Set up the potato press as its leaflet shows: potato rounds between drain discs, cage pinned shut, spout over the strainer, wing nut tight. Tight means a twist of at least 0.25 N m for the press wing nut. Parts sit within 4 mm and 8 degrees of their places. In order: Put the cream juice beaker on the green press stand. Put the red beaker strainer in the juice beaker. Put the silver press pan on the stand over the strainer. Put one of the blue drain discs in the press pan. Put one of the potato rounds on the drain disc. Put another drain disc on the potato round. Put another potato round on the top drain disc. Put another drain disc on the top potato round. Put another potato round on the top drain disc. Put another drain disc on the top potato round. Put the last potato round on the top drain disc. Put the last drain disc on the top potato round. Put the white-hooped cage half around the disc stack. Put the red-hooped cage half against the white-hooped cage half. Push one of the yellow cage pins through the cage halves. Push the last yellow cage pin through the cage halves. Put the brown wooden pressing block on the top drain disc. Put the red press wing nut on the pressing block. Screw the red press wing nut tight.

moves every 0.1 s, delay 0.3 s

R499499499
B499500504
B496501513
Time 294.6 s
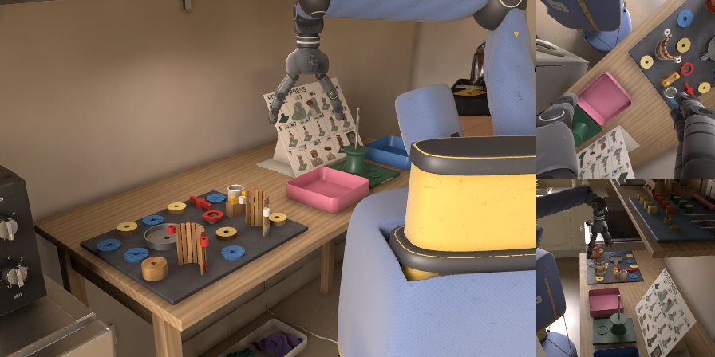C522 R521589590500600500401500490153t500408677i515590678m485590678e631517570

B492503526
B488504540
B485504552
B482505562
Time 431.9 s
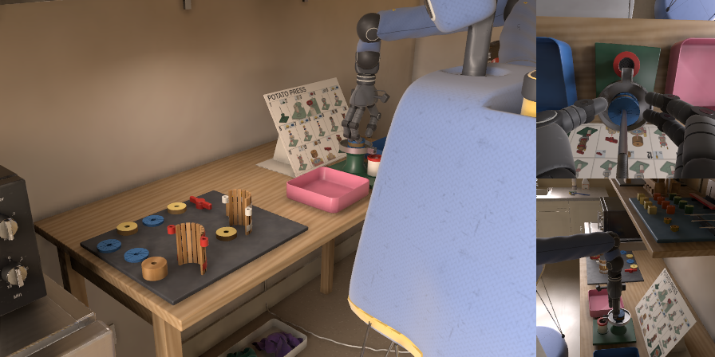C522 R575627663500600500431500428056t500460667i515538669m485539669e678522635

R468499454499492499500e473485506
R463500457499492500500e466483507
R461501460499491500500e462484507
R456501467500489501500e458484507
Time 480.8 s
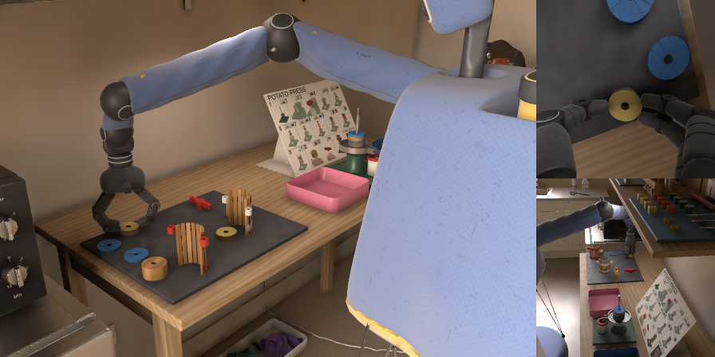C522 R403656555500600500406500465044t500464659i515530660m485530660e506537581

R501488500
R500487500t500504499i500496499m500497499
R500487500t500505498m500496499
R500490499
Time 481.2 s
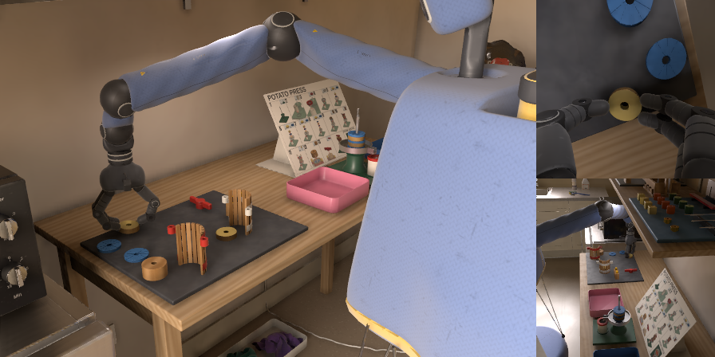C522 R403654555500600500406500465043t500464659i515530660m485530660e506536581

R500492500
R500495500
hold
hold
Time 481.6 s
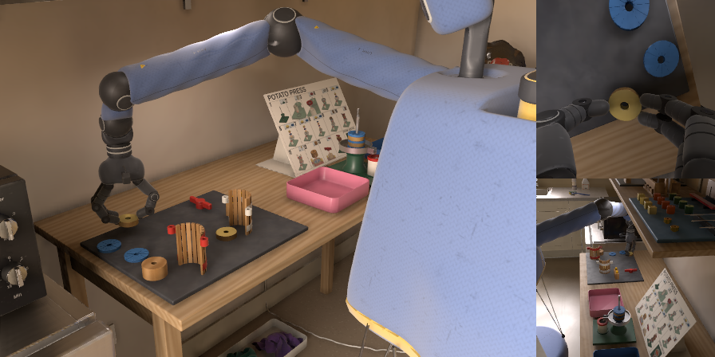C522 R403650555500600500406500465043t500465659i515530660m485530660e507534581

R508497504501499500500
R515496511502499501500e510492514
R523494519502499502500e519488525
R530494523502498502500e525488532
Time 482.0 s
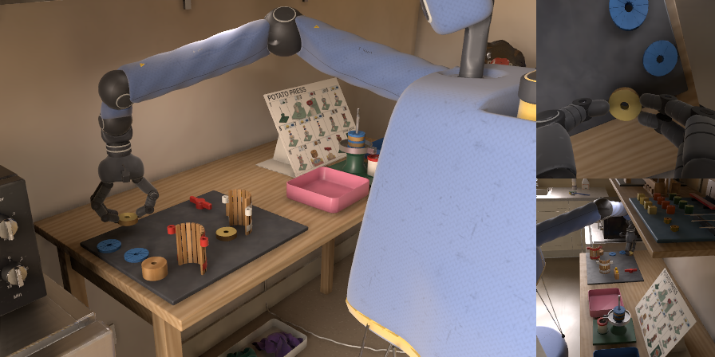C522 R403649555500600500406500465043t500465659i515530660m485530660e507533580

R536494529502497503500e532488537
R539493531503497503500e536487538
R542491533503497503500e538486538
R542491533503498502500e538487535
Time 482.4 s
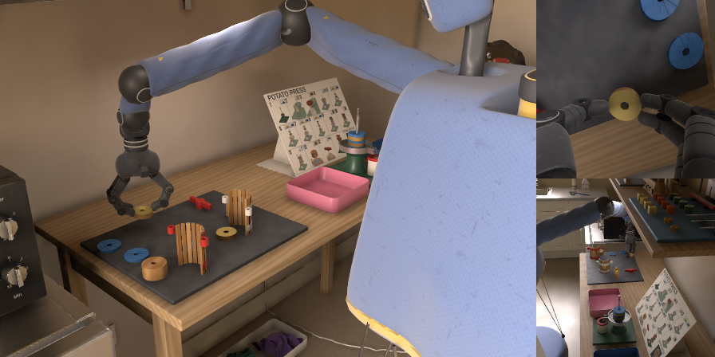C522 R413647564497600503407499462043t500465659i515530660m485530660e514528590

R540493534503498502500e538489532
R538495534502497502500e539491530
R539495533502497501500e539492529
R541496533502497500500e539494528
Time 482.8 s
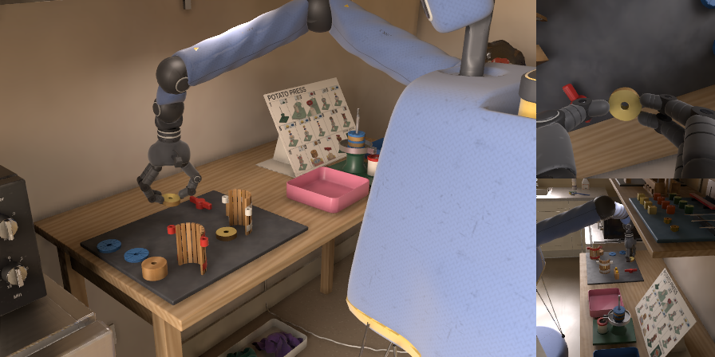C522 R430645578493599507409496459043t500465659i515530660m485530660e531521606

R542496532501497500500e540494526
R542495532500497499500e541495524
R542495532500497499500e541496522
R540495531500497499500e540497520
